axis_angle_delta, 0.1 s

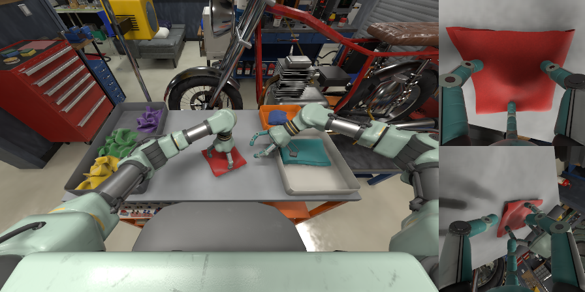R 483 -169 965, -10 66 -74, -11 73 67, 56, tips 0 -36 146, 31 18 147, -31 18 147. L 496 -21 896, 0 0 -100, 83 -56 0, 108, tips 0 62 146, 55 -30 147, -54 -31 147. Base. Head 0 52. Camera 102 -2 1489, 61 0 -79, 0 -100 0

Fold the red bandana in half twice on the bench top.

right position: -1.4 -0.4 -0.3; rotation: 0.49 0.04 -0.87 1.8; gripper: 5.6; thumb: 0.0 0.0 0.0; index: 0.0 0.0 0.0; middle: 0.0 0.0 0.0
left position: -0.1 0.2 -0.3; rotation: -0.04 0.01 1.00 10.9; gripper: 10.8; thumb: 0.0 0.0 0.0; index: -0.1 -0.1 0.1; middle: 0.0 0.0 -0.1
head: -0.1 0.0
